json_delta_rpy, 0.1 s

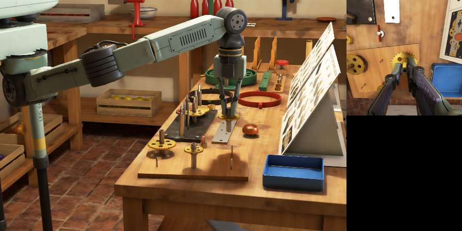R 786 224 147, -1 0 -100, 94 34 -1, 12. Base. Camera 1512 -1152 603, -53 80 -29, 84 55 -1

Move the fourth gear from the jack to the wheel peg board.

{"arm": {"position": {"x": 4.8, "y": -2.9, "z": -9.3}, "grip": 0.00}}
